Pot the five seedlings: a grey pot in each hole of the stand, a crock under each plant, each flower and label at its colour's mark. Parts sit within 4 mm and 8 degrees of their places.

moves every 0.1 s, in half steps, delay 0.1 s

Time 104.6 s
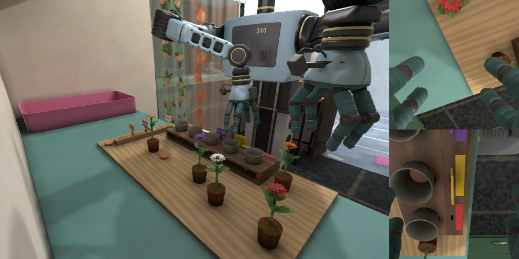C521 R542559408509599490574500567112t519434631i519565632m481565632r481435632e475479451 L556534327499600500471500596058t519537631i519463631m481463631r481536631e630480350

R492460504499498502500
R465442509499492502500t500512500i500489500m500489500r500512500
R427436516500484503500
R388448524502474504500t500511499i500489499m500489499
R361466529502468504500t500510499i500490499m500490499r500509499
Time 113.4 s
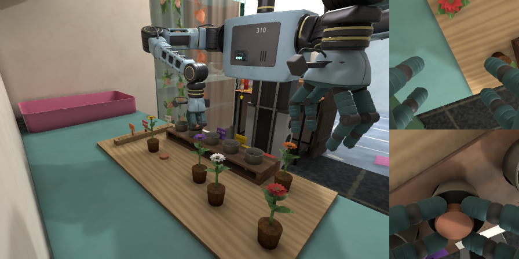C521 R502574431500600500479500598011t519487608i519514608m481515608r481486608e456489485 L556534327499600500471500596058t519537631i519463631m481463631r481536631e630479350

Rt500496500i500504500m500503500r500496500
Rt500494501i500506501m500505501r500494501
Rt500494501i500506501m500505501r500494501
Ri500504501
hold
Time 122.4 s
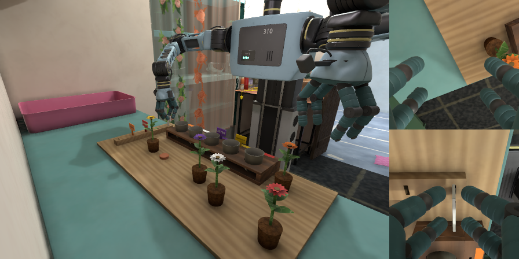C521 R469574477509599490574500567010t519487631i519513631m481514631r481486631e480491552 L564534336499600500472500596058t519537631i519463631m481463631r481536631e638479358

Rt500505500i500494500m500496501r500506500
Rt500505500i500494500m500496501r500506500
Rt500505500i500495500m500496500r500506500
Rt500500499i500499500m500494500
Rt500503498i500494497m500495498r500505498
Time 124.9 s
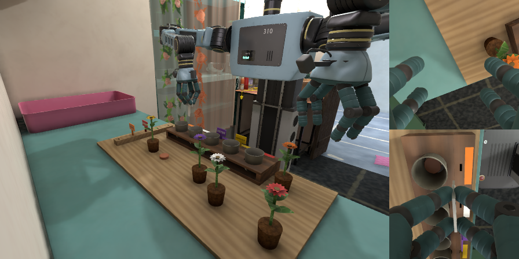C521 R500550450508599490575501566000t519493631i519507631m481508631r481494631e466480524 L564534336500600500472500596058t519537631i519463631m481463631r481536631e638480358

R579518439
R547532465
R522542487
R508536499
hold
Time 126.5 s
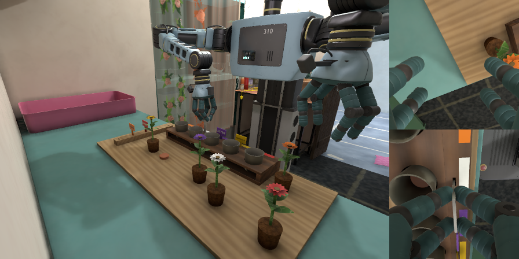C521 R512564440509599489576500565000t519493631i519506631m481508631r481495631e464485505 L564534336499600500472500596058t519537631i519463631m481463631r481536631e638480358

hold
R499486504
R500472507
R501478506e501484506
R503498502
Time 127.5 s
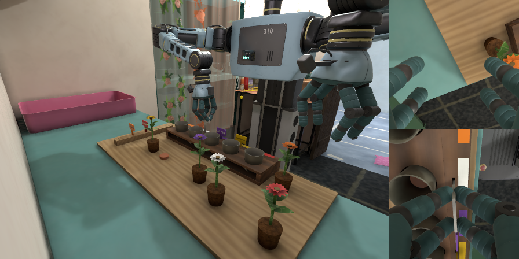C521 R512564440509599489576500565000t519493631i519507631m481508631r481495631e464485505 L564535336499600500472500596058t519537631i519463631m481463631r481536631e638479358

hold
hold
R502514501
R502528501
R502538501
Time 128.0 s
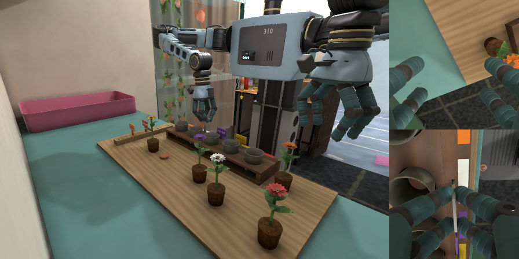C521 R512566440509599489576500565000t519493631i519507631m481508631r481495631e464486504 L564534336499600500472500596058t519537631i519463631m481463631r481536631e638479358

R502538501
R502526501
R500514503
Rm500485493
hold
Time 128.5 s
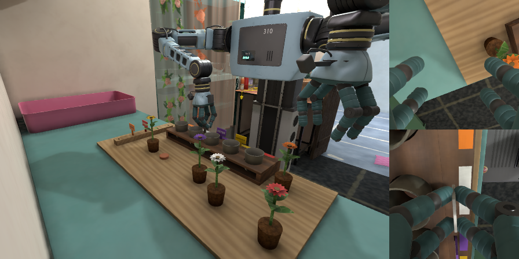C521 R512571440509599489576500565000t519493631i519507631m481508631r481495631e464489503 L564534336499600500472500596058t519537631i519463631m481463631r481536631e638479358

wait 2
R503500502t500505498i500491496m500492497r500508496
Rt500499500i500499500m500499500r500499500
R505500504t500498500i500502500m500502500r500498500
Rt500496500i500504500m500504500r500496500
R504494505t500494500i500508500m500507500r500493500
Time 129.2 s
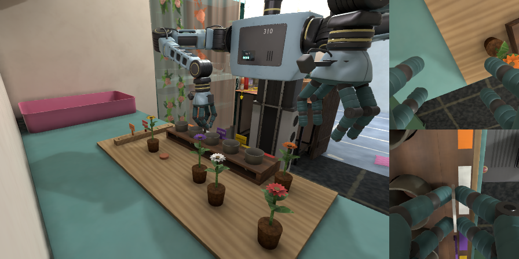C521 R512571440509599489576500565001t519491631i519508632m481510631r481492631e464489503 L564534336499600500472500596058t519537631i519463631m481463631r481536631e638479358

R504486505t500494500r500492500
R502466504t500496500i500505500m500503500r500495500
R498452503
R478454503
R449468504
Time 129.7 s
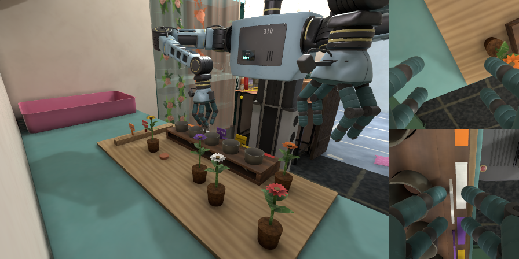C521 R513566441509599489576500565014t519485631i519515632m481515631r481485631e464486506 L564534336499600500472500596058t519537631i519463631m481463631r481536631e638479358

R410484507e502488557
R377492510e504488568
R353496511500498500500
R345498513
R342500513
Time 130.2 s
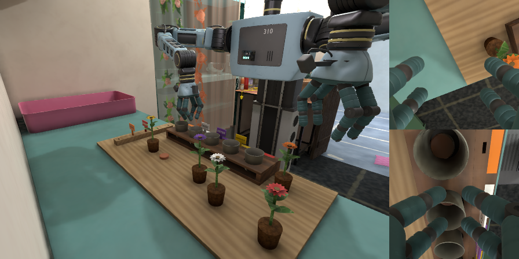C521 R491563442510599489575500566014t519485631i519515632m481515631r481485631e465484519 L564534336499600500472500596058t519537631i519463631m481463631r481536631e638479358

R340500512
R340500512
R340500512500498503500
R343498511
R349498511
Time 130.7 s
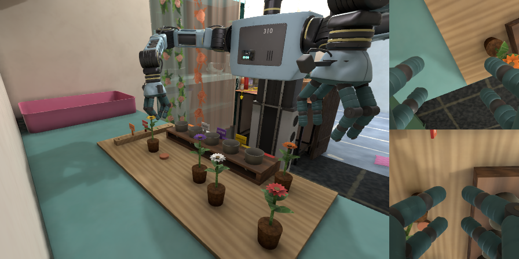C521 R458563444510599490575499567014t519485631i519515632m481515631r481485631e465486522 L564534336499600500472500596058t519537631i519463631m481463631r481536631e638479358

R373498509
R402500506
R442500504
hold
hold
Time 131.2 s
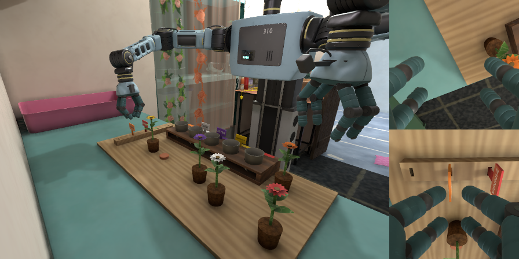C521 R435563446510599490574500567014t519485631i519515632m481515631r481485631e465487517 L564534336499600500472500596058t519537631i519463631m481463631r481536631e638479358

hold
hold
hold
R500524503
R500546503
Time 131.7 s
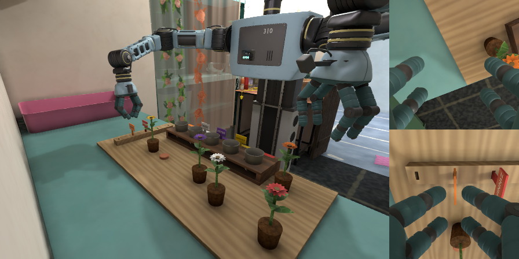C521 R435563445509599490574500567014t519485631i519515632m481515631r481485631e465488516 L564534336499600500472500596058t519537631i519463631m481463631r481536631e638479358

R502564504e497520480
R502560501
R503542502
hold
hold
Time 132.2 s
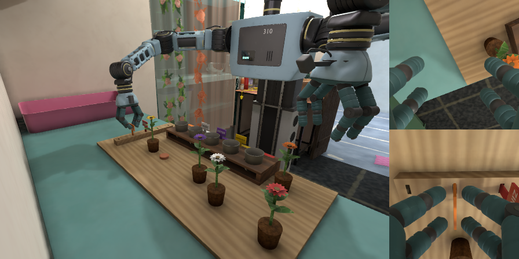C521 R435574446509599490574500567014t519485631i519515632m481515631r481485631e464491514 L564534336499600500472500596058t519537631i519463631m481463631r481536631e638480358

Rt500505500i500494500m500495500r500505500
hold
Rt500505500i500494500m500495500r500505500
Rt500505500i500494500m500495500r500505500
Rt500505500i500494500m500495500r500505500
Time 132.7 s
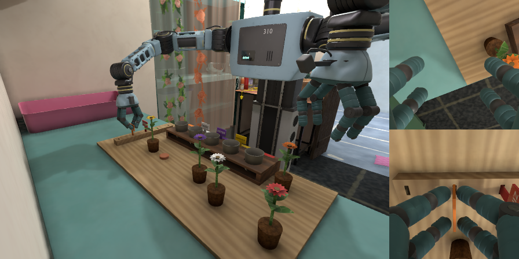C521 R435574446509599490574500567003t519490631i519509632m481510631r481490631e464491514 L564534336499600500472500596058t519537631i519463631m481463631r481536631e638480358

Rt500505500m500495500r500505500
Rt500502499i500495498m500497499r500503499
Rt500505497i500489494m500491495r500509495
Rt500509495i500483491m500485492r500515492
Rt500511495i500483491m500484492r500516492
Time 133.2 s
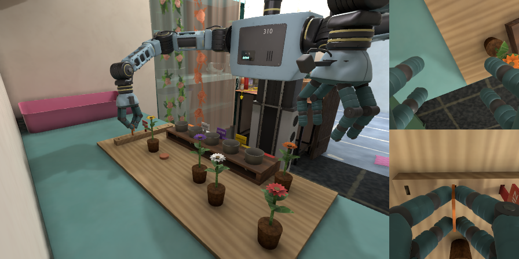C521 R435574446509599490574500567000t519492631i519506631m481507631r481493631e464491514 L564534336499600500472500596058t519537631i519463631m481463631r481536631e638480358

Rt500510495m500485492r500515492
hold
hold
R502474501m500486493
R502446501
R502412501
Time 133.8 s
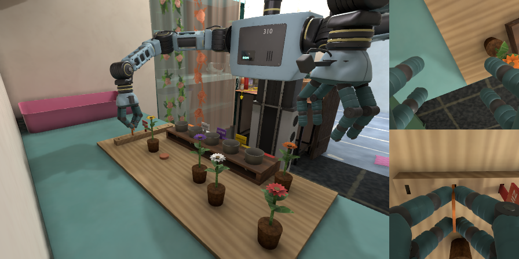C521 R435571446509599490574500567000t519493630i519506631m481507631r481493631e465490515 L564534336499600500472500596058t519537631i519463631m481463631r481536631e638480358

R505392504
R525390507
R553400513
R593426520
R625450527e515482559
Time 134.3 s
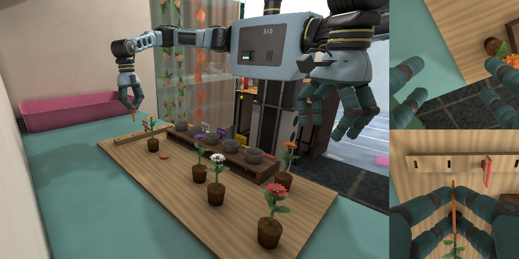C521 R442551447508599489574501567000t519493630i519506631m481507631r481493631e466483523 L564534336499600500472500596058t519537631i519463631m481463631r481536631e638480358

R647474531e518488562
R656488533
R659498533
R659502533501502496500
R656504533
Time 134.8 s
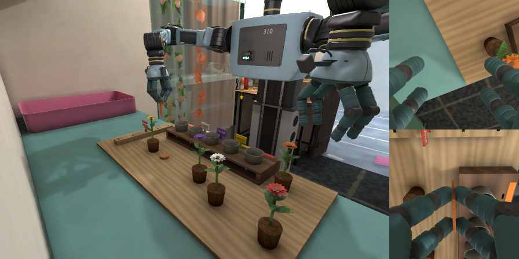C521 R473547453507599489575502567000t519493630i519506631m481507631r481493631e470482535 L564534336499600500472500596058t519537631i519463631m481463631r481536631e638480358

R646510533
R618520527
R584532519
R547544511
R522552507e495510484
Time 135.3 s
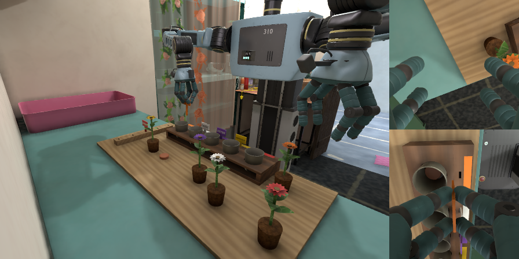C521 R495552458508599489575501566000t519493630i519506631m481507631r481493631e470484536 L564534336499600500472500596058t519537631i519463631m481463631r481536631e638480358

R509540504e496502489
Re498500493
hold
R500500503
hold
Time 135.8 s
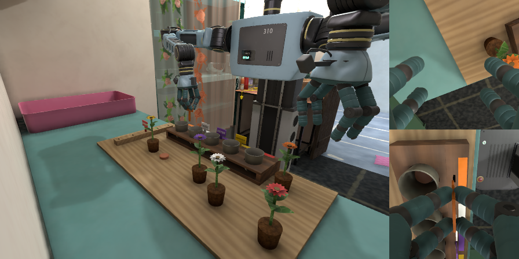C521 R496557458509599489575500566000t519493630i519506631m481507631r481493631e470485535 L564534336499600500472500596058t519537631i519463631m481463631r481536631e638479358

hold
R507518498
R511536496
R511544496
R507536498
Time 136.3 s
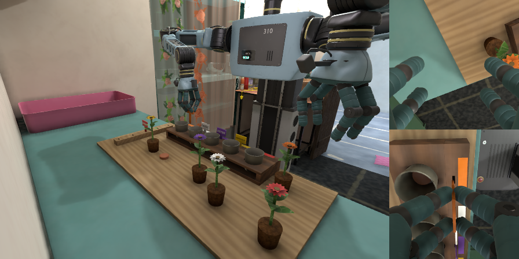C521 R497562457509599490575500566000t519493630i519506631m481507631r481493631e469486533 L564534336499600500472500596058t519537631i519463631m481463631r481536631e638479358

R504522501
hold
hold
hold
hold
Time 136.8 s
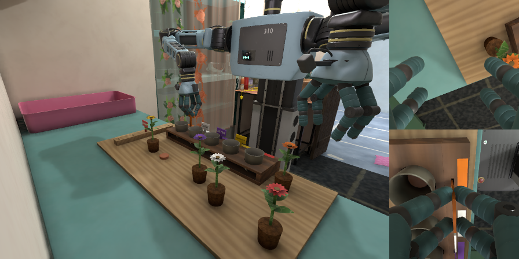C521 R497564457509599489575500566000t519493630i519506631m481507631r481493630e468487532 L564534336499600500472500596058t519537631i519463631m481463631r481536631e638479358

R499486504
R499472504
R502478504
R504496501
R504518501
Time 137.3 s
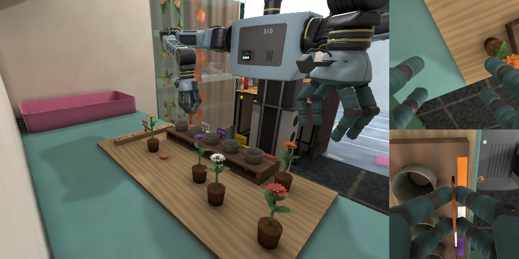C521 R497561457509599489575500566000t519493630i519506631m481507631r481493630e469486533 L564534336499600500472500596058t519537631i519463631m481463631r481536631e638479358

R502524501
R500518500
hold
hold
R500500503
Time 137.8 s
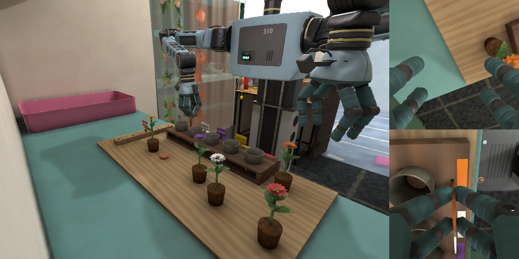C521 R498564457509599489575500566000t519493630i519506631m481507631r481493630e468487532 L564534336499600500472500596058t519537631i519463631m481463631r481536631e638479358

hold
hold
hold
R502514501
R502528501
R500540503
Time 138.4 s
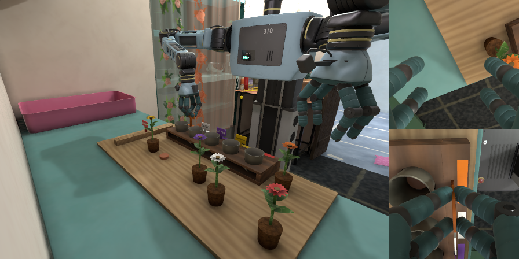C521 R498567457509599489575500566000t519493630i519506631m481507631r481493630e468488531 L564534336499600500472500596058t519537631i519463631m481463631r481536631e638479358

R500538503
R500526503
hold
R502504501
hold
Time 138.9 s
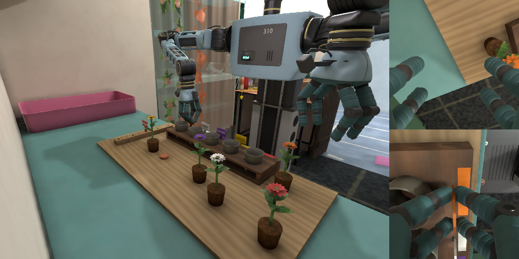C521 R497571457509599489575500566000t519493630i519506631m481507631r481493630e468490530 L564534336499600500472500596058t519537631i519463631m481463631r481536631e638479358

hold
R502500504t500507497i500487493m500489494r500510495 L514514531497508510500t500495500i500505500m500505500r500496500
Rt500502499i500496498m500496498r500504498 L528528562496516522500t500496500i500506500m500506500r500494500
R504500505t500499500i500501500m500501500r500499500e498494496 L549546600495526536500t500496500i500504500m500504500r500496500
R506498505t500497500i500503500m500503500r500497500 L558556622495532546500t500497500i500505500m500505500r500495500
R505490504t500495500i500505500m500505500r500495500 L555554620495532544500t500500501i500500501m500501500r500499500
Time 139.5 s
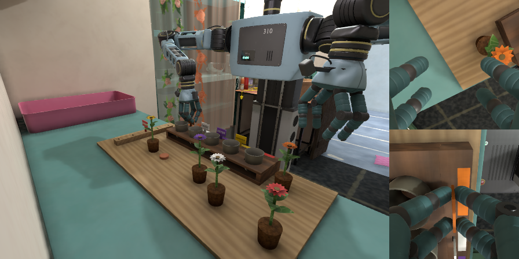C521 R498571457509599489575500566001t519490631i519508631m481508631r481491631e468489530 L570541349483598498484500599049t519533631i519468631m481468631r481532631e654489367

R505480504t500494500i500508500m500506500r500494500 L544544601495526536500t500499500e599576611
R500464503500498500500t500495500i500506500r500495500 L524524564497518523500i500499500m500499500r500501500
R493452502500494500500 L511512531
R476450502499480502500t500500501r500499500
R458456503500462503500t500501500
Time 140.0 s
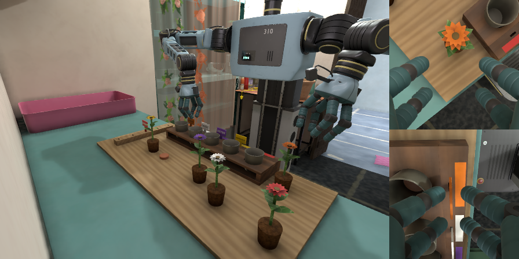C521 R497564458509599489573501569014t519484631i519515631m481514631r481485631e469487533 L575547362466594499496500600048t519532631i519468631m481469631r481532631e668499382

R435458506501442506500r500501500
R421458508501426506500t500501500
R411456508500418507500
R408456508500416507500
R404456507498416509500e503482502
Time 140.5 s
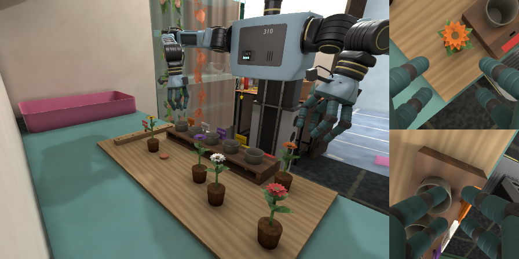C521 R481555459510599494531503595013t519485631i519515631m481514631r481486631e470485537 L575547362466594499496500600048t519532631i519468631m481468631r481532631e668499382

R406458509500414507500
R407458507498414509500
R408458508500414507500
R407458507498414509500
R407456507498414509500
